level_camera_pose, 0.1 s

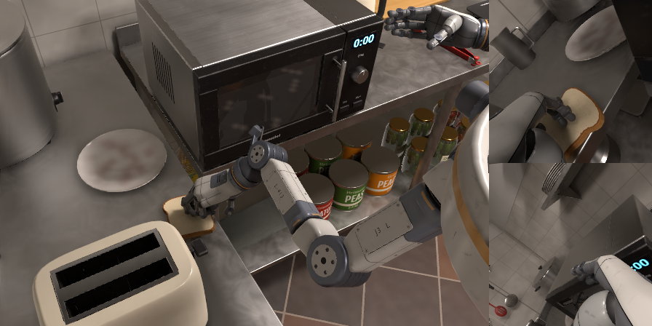R 336 503 858, -88 1 -47, -47 -3 88, 96, tips 15 -12 123, 21 106 124, 4 106 125, -13 107 122, -28 104 102. L -71 851 676, -8 100 1, 100 8 0, 61, tips 15 -9 124, 24 -85 126, 6 -85 125, -10 -40 67, -21 -39 60. Camera 872, 0 72 70, 100 -1 0
R584626465412501453453497588096t500500500i500500500m500500500r500500500l500500500 L482713419492600501600508500061t500500500i500500500m500500500r500500500l500500500

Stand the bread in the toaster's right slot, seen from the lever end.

L484713421492600500599508506060i500500499l501500500
